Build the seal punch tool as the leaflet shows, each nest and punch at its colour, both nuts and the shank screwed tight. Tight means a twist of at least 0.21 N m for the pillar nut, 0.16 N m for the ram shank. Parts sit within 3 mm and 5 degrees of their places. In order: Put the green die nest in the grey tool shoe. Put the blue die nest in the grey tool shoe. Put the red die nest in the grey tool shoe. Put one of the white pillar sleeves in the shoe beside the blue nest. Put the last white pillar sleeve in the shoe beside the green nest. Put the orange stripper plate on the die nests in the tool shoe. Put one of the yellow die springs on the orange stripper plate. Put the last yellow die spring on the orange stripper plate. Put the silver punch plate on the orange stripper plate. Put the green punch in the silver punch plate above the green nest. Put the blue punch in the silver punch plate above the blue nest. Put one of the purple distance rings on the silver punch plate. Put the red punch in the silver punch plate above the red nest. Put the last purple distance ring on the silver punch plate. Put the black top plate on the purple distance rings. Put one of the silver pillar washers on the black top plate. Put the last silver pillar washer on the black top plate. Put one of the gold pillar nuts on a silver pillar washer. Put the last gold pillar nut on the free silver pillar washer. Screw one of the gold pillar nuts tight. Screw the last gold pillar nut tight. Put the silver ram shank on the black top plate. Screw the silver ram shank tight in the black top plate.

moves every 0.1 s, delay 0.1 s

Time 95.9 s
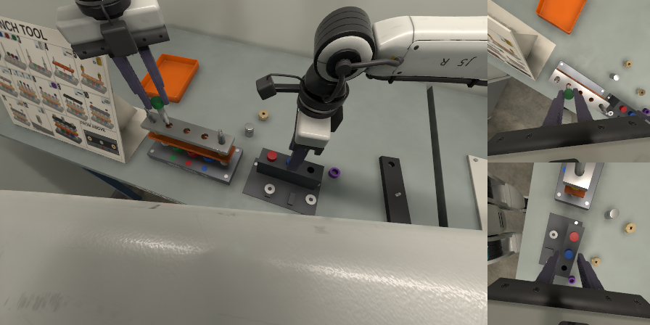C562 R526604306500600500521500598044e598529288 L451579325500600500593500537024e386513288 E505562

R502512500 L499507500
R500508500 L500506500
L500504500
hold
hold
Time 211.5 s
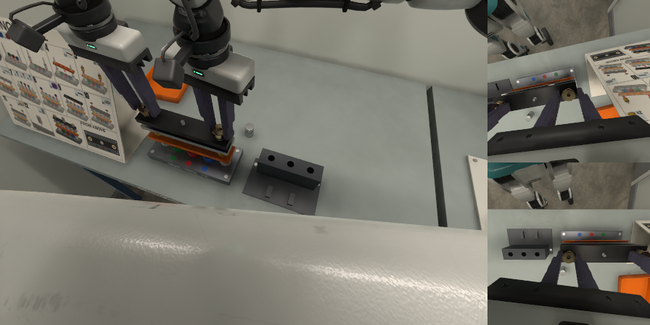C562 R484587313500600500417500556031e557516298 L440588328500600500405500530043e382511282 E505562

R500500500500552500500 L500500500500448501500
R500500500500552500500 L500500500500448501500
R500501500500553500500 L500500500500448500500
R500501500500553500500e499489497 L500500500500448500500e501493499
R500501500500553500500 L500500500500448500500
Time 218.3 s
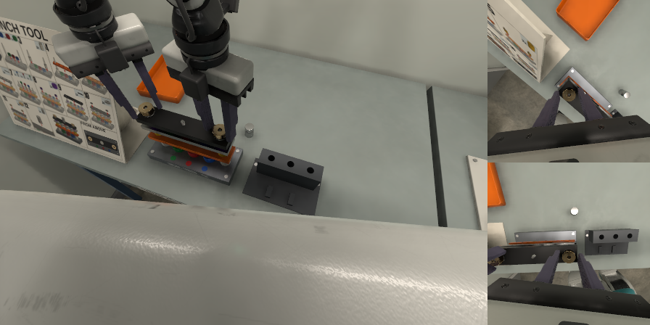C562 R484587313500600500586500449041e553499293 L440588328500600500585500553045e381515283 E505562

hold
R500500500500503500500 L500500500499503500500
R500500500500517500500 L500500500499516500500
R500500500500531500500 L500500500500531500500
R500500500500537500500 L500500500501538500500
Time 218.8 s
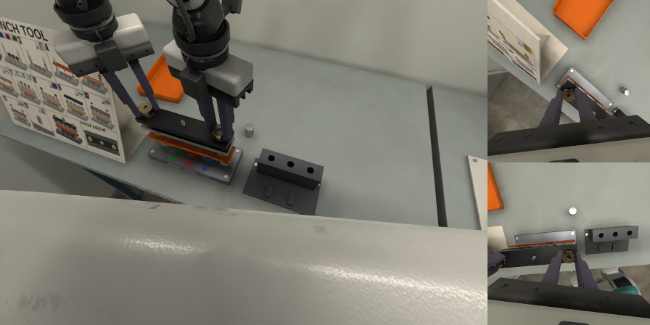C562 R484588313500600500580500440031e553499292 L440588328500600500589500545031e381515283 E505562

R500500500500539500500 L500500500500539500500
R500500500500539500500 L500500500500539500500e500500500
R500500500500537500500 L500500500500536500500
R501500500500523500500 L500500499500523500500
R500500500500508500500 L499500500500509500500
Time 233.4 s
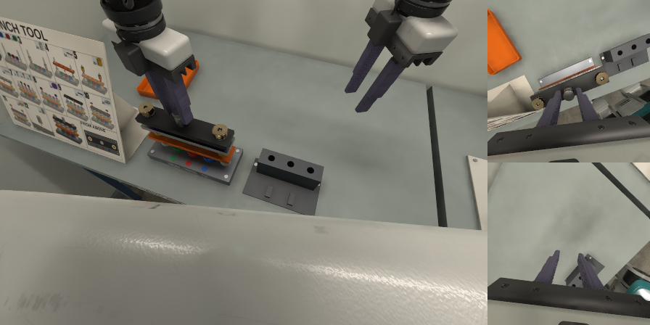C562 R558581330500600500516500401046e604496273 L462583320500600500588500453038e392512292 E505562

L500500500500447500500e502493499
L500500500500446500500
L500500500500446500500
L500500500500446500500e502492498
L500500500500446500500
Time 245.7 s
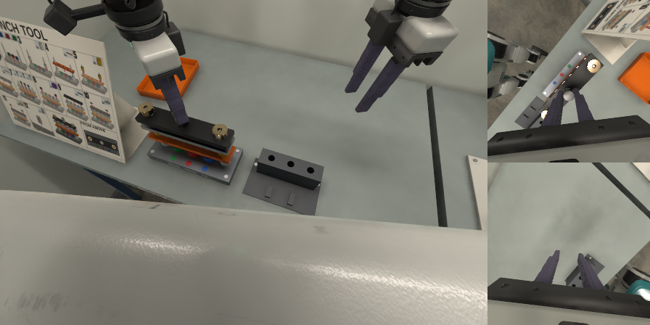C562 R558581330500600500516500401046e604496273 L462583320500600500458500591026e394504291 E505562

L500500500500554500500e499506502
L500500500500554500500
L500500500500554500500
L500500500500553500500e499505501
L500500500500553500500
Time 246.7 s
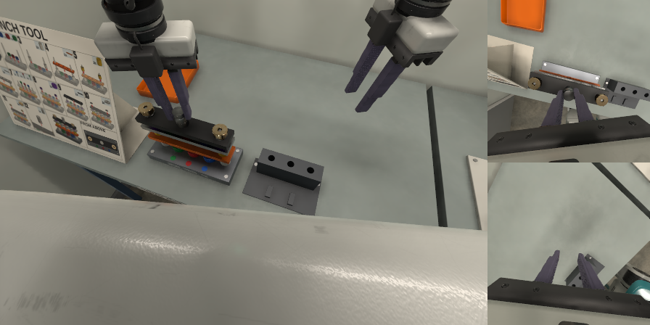C562 R558581330500600500516500401046e604496273 L462584320500600500600500496026e392512293 E505562

L500500500500553500500e499504501
L500500500500550500514
L500500500500531500512
L500500500500511500500
hold
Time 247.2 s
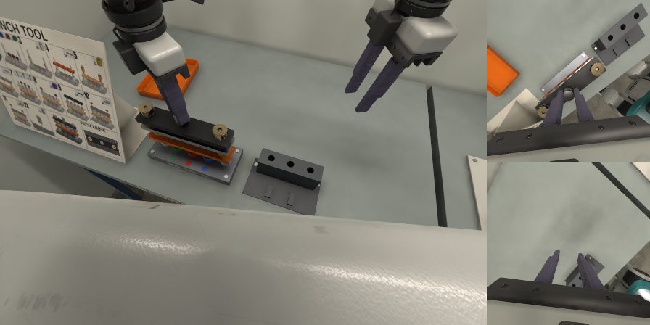C562 R558581330500600500516500401046e604496273 L462584320500600500561500420026e392515293 E505562

hold
hold
hold
hold
L500500500500477500500
L500500500500454500500e501494499
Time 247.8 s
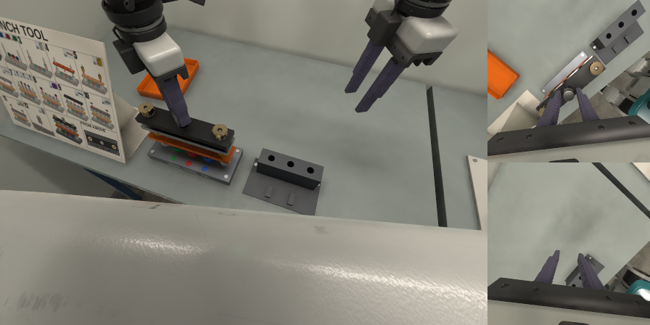C562 R558581330500600500516500401046e604496273 L462584321500600500559500419038e392515293 E505562

L500500500500447500500
L500500500500447500500
L500500500500446500500e500493498
L500500500500446500500
L500500500500446500500
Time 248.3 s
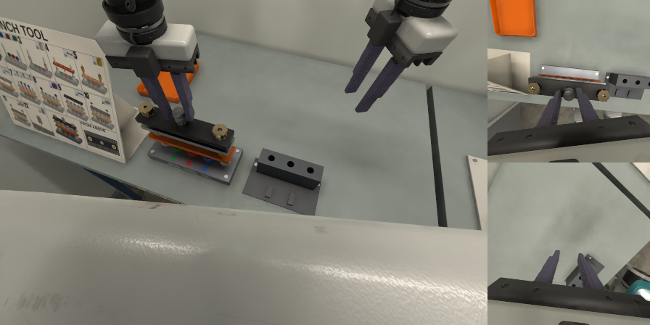C562 R558581330500600500516500401046e604496273 L462584320500600500600500502038e393512293 E505562

L500500500500446500500e501495499
L500500500500447500500
L500500500500447500500e501492498
L500499500500446500500
L500499500500446500500
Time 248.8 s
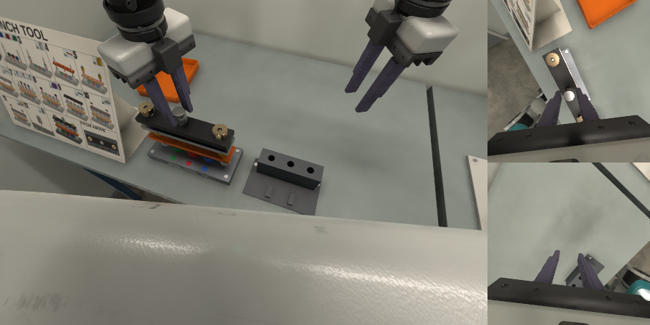C562 R558581330500600500516500401046e604496273 L462584320499600500551501586038e393508292 E505562

L500500500500447500500e501493498
L500500500501447500500
L500500500501446500500
L500500500500446500500e502491497
L500500500500446500500
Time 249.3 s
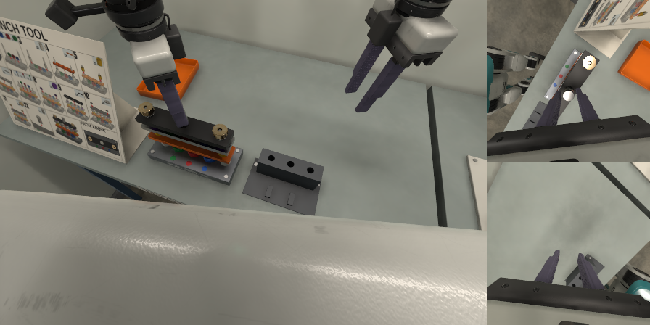C562 R558581330500600500516500401046e604496273 L462584321500600500453500588038e394505291 E505562

L500500500500447500500
L501500499500447500500
L500500500500446500500e504489497
L500500500500446500500
L500500500501446500500
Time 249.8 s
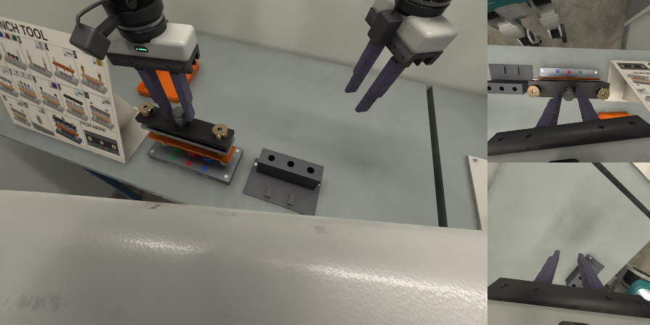C562 R558580330500600500516500401046e604496273 L462584320500600499400500506038e396500290 E505562

L500500500500447500500
L500500500500447500500e506488497
L500500500500446501500
L500499500500446500500
L500500500500447500500
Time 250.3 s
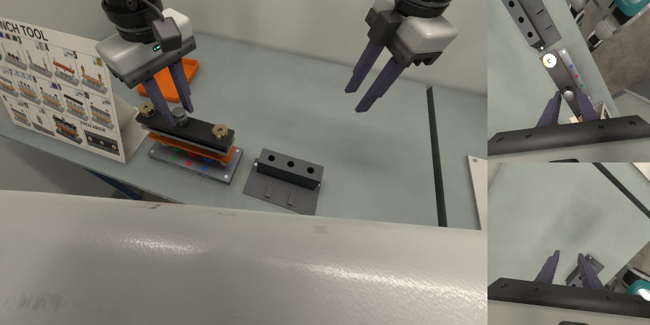C562 R558581330500600500516500401046e604496273 L462584320500600500443500418038e398494288 E505562

L500500500500451500500
L500500500500469500500e506491497
L500500500500489500500
hold
L500500500500500500478
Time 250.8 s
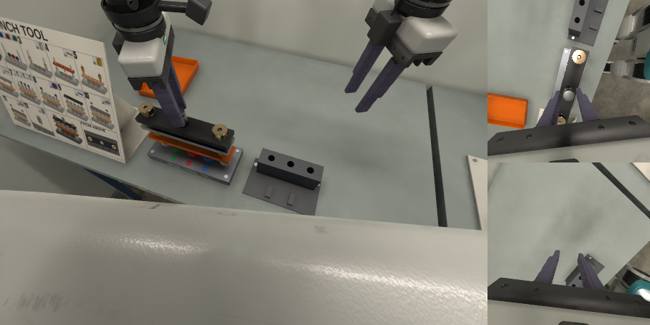C562 R558581330500600500516500401046e604496273 L462584321500600500508500400038e400489286 E505562

hold
hold
hold
hold
hold
L500500500500504500500
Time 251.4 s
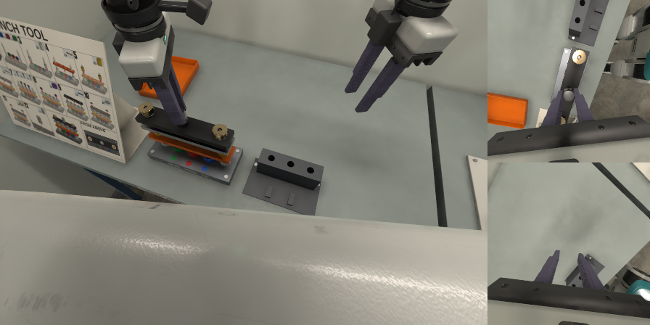C562 R558581330500600500516500401046e604496273 L462584320500600500508500400026e401489286 E505562

L500500500500523500500
L500500500500543500500
L500500500500552500500
L500500500500553500500
L500500500500554500500e496510503
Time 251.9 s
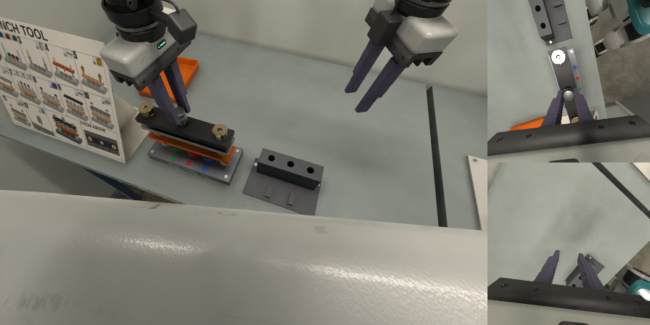C562 R558581330500600500516500401046e604496273 L462584320500600500446500416026e398494287 E505562

L500500500500554500500
L500500500500553500500
L500500500500553500500
L500500500500554500500e498508503
L500500500500554500500
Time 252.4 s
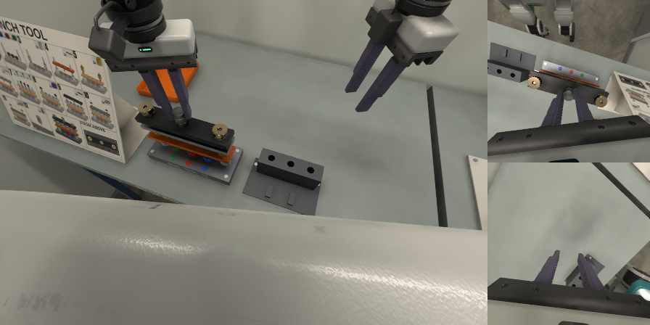C562 R558580330500600500516500401046e604496273 L462583320500600500400500501026e396499289 E505562

L500500500500554500500
L500500500500554500500e498507503
L500500500500554500500
L500500500500554500500
L500500500500553500500
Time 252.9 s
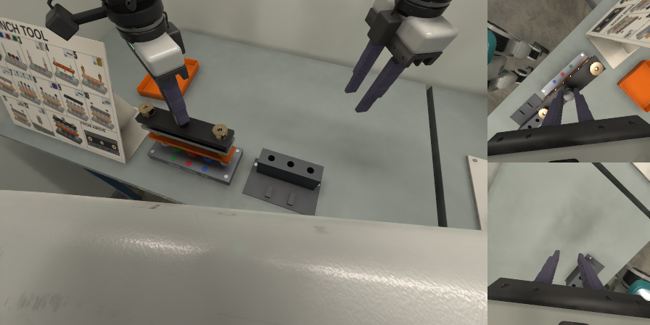C562 R558581330500600500516500401046e604496273 L462584320500600500450500586026e394504291 E505562

L500500500500553500500e499505501
L500500500500554500500
L500500500500554500500
L500500500500554500500e499506502
L500500500500554500500
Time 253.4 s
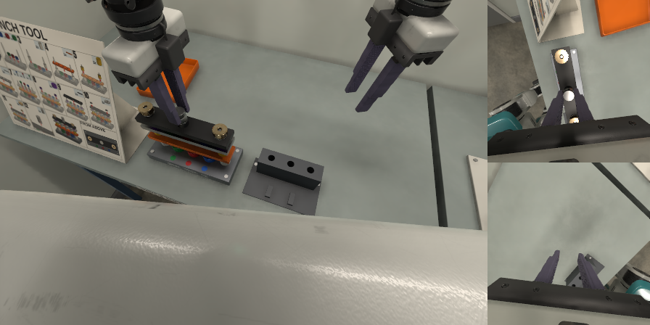C562 R558580330500600500516500401046e604496273 L462584320500600500547500588026e393508292 E505562

L500500500500554500500
L500500500500553500500e499505501
L500500500500553500500
L500500500500554500500
L500500500500554500500e499505501
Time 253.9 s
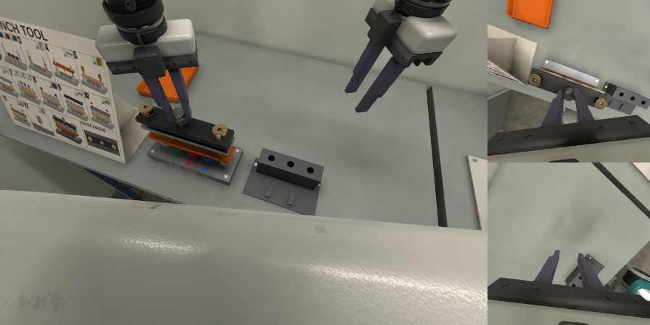C562 R558581330500600500516500401046e604496273 L462584320500600500600500506026e393512293 E505562

L500500500500554500500
L500500500500554500500
L500500500500550500515e499503500
L500500500500531500512
hold
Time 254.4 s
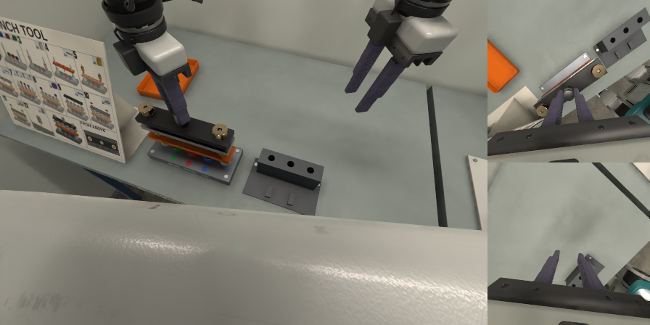C562 R558581330500600500516500401046e604496273 L462584320500600500562500422026e392514293 E505562

hold
L500500500500500500500
hold
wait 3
L500500500500477500500
L500500500500454500500
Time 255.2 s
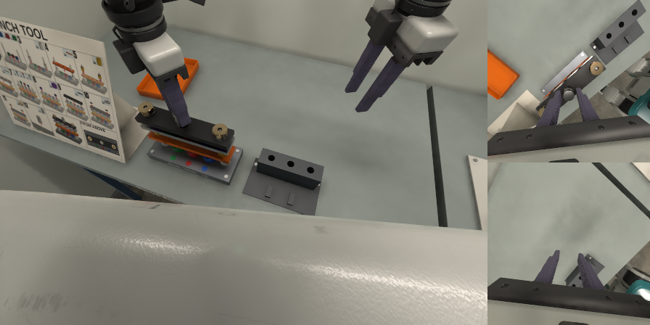C562 R558580330500600500516500401046e604496273 L462584321500600500559500419038e392514293 E505562

L500500500500447500500e501494499
L500500500500447500500
L500500500500446500500
L500500500500446500500e500493498
L500500500500446500500
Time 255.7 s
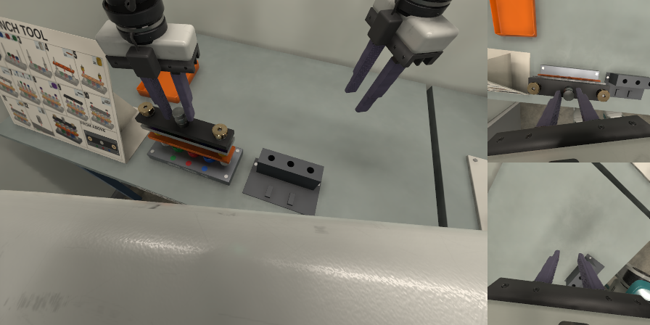C562 R558581330500600500516500401046e604496273 L462584320500600500600500502038e393512293 E505562

L500500500500447500500
L500500500500447500500e500493498
L500500500500446500500
L500500500500446500500
L500500500500446500500e501493498
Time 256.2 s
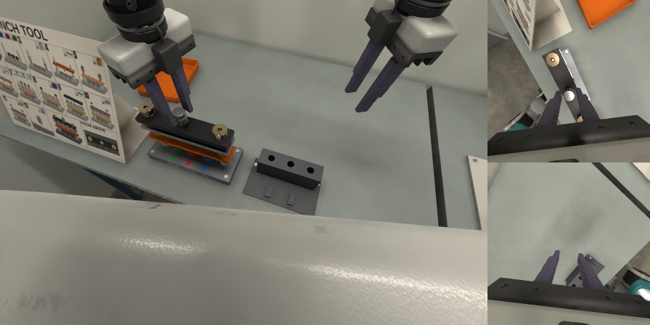C562 R558581330500600500516500401046e604496273 L462584321499600500551500586038e393508292 E505562

L500500500500447500500
L500500500501447500500
L500500500501446500500e501492497
L500500500500446500500
L500500500500446500500
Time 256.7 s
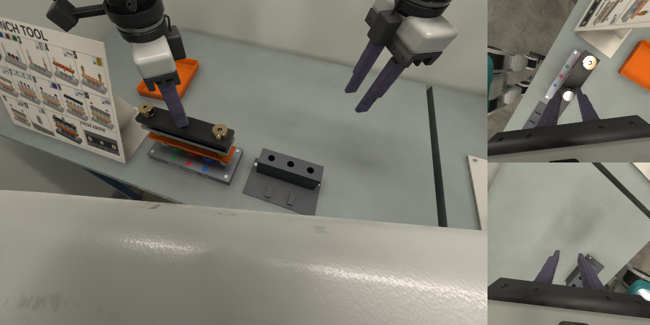C562 R558581330500600500516500401046e604496273 L462584321500600500453500588038e394505291 E505562

L500500500500447500500e502491497
L500500500500447500500
L501499500500446500500
L500500500500446500500e503490497
L500500500500447500500
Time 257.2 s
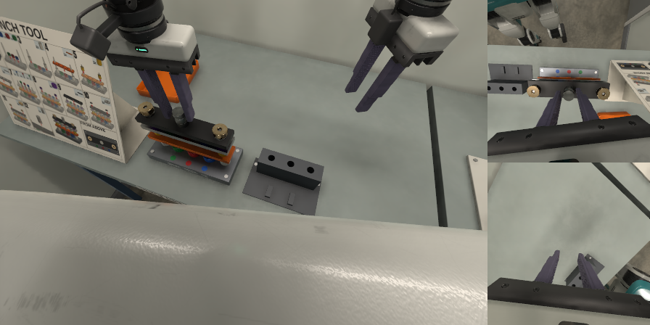C562 R558580330500600500516500401046e604496273 L462584320500600499400500506038e395500290 E505562

L500500499500447500500
L500500500500446500500
L500500500500446501500e506487496
L500499500500447501500
L500500500500447500500
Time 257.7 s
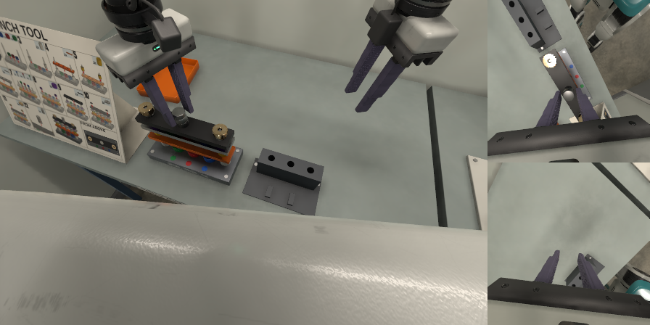C562 R558581330500600500516500401046e604496273 L462584320500600500443500418038e398495288 E505562

L500500500500450500500
L500500500500469500500
L500500500500489500500
hold
L500500500500500500478
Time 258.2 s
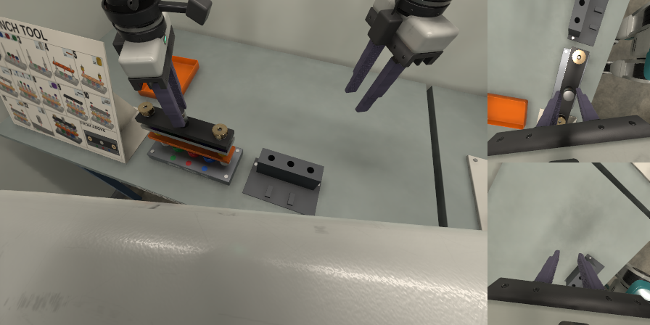C562 R558580330500600500516500401046e604496273 L462584320500600500508500400038e400491287 E505562

hold
hold
hold
L500500500500504500500
L500500500500523500500
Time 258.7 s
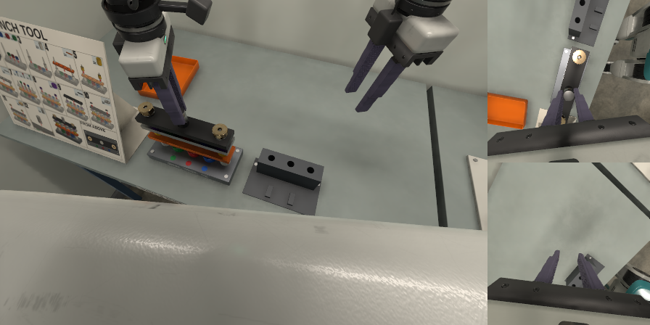C562 R558580330500600500516500401046e604496273 L462584320500600500507500400026e400491287 E505562

L500500500500543500500e496507503
L500500500500552500500
L500500500500554500500
L500500500500554500500
L500500500500553500500
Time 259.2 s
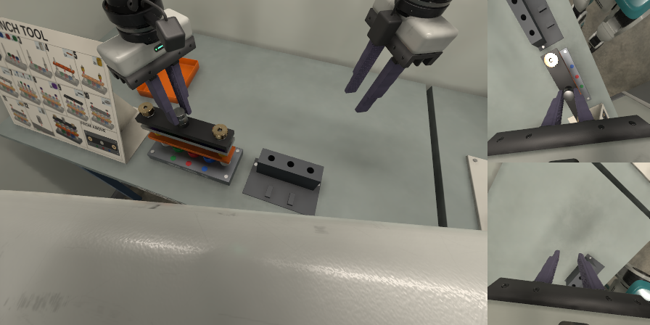C562 R558581330500600500516500401046e604496273 L462584320500600500430500428026e398495288 E505562

L500500500500553500500e497508502
L500500500500554500500
L500500500500554500500
L500500500500554500500
L500500500500554500500e498506502
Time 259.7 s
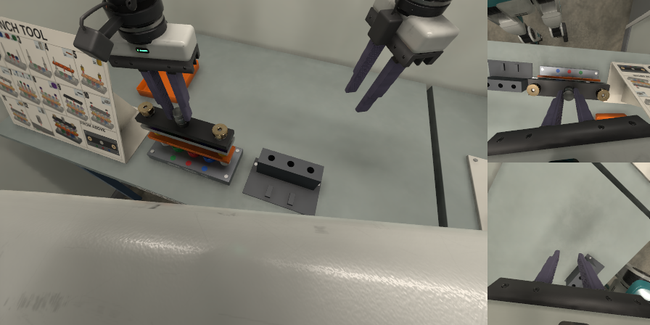C562 R558580330500600500516500401046e604496273 L462584320500600500402500522026e395501290 E505562

L500500500500553500500
L500500500500553500500
L500500500500554500500
L500500500500554500500e499506502
L500500500500554500500
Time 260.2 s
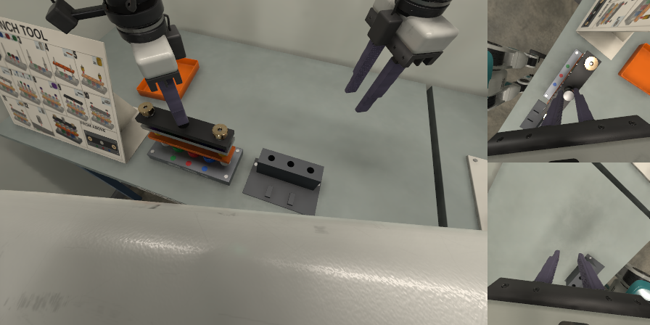C562 R558581330500600500516500401046e604496273 L462584320500600500468500595026e394506291 E505562

L500500500500554500500
L500500500500554500500e498506501
L500500500500554500500
L500500500500553500500
L500500500500553500500e499505501
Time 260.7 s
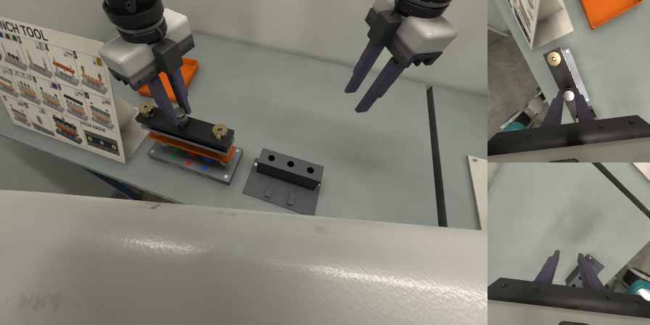C562 R558581330500600500516500401046e604496273 L462584320500600500564500577026e393509292 E505562

L500500500500554500500
L500500500500554500500
L500500500500554500500e499504501
L500500500500554500500
L500500500500554500500
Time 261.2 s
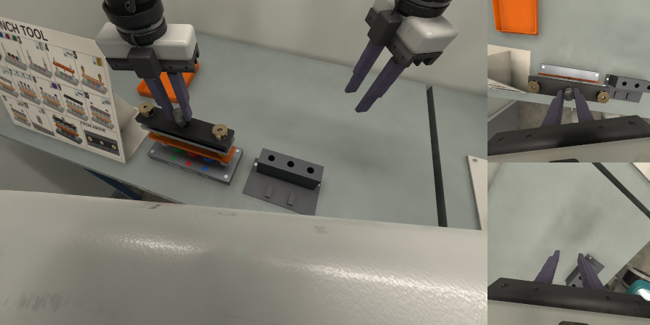C562 R558581330500600500516500401046e604496273 L462584320500600500599500486026e392512293 E505562

L500500500500554500500
L500500500500551500514e500503501
L500500500500532501512
hold
hold
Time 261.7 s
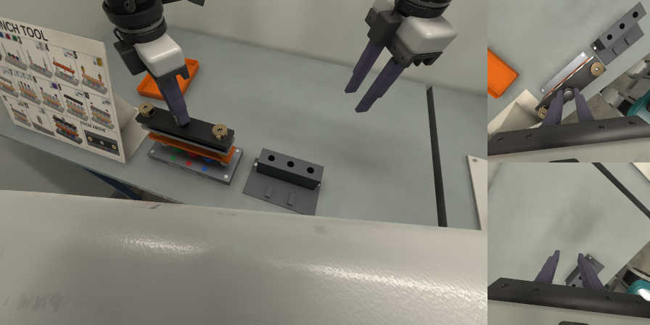C562 R558581330500600500516500401046e604496273 L462584321500600500560500420034e392515293 E505562

L499500500500497500500
L499500500500478500500
L500500500500457500500
L500500499500448500500e502493499
L500500499500447500500
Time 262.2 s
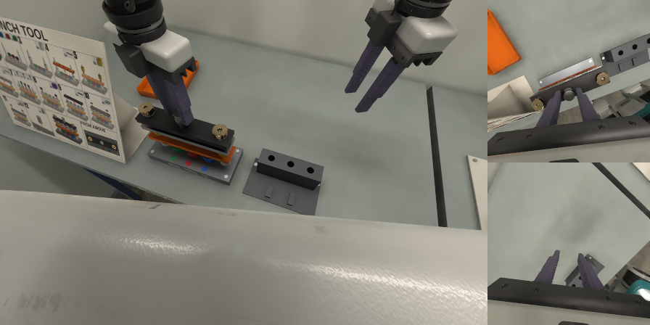C562 R558581330500600500516500401046e604496273 L462584321500600500588500452038e392515293 E505562

L500500500500447500500
L500500501500450500500
L500500501500469500500
L500500500500489500500
hold
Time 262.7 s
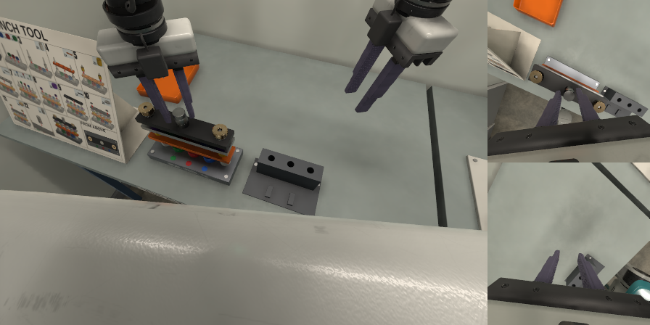C562 R558581330500600500516500401046e604496273 L462584321500600500596500528038e392512293 E505562

L500500500500501500478
hold
hold
hold
hold
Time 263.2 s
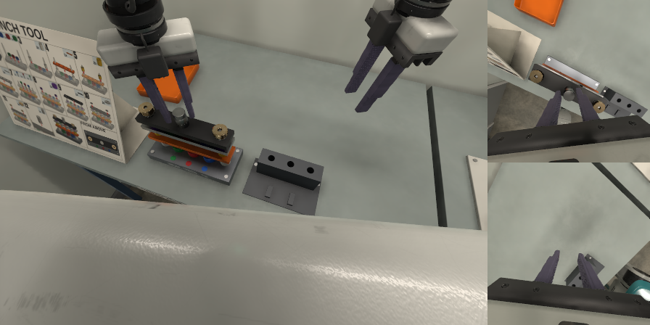C562 R558581330500600500516500401046e604496273 L462584321500600500596500528029e392512293 E505562

hold
L500500500500503500500e501496499
L500500500500522500500
L500500499500543500500
L500500500500553500500
